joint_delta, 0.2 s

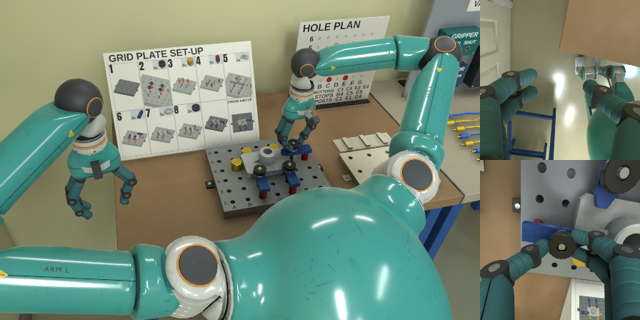R joints 147 84 -108 121 -66 80 153, 426 -227 93, 0 0 -100, 4 100 0, 23, tips 0 -20 145, 12 20 146, -12 20 147. L joints 137 104 -74 128 -56 104 -38, 340 299 188, 0 0 -100, -10 -99 0, 54, tips 0 36 145, 12 -34 146, -12 -35 146. Torso joints 380. Base. Camera -269 360 787, 65 -39 -65, -49 -87 3

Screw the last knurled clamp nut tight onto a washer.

R506502495502502499659485t500527487i500479492m500476490 L500501500501500500500501t500501500i500500500m500499500 B500500500
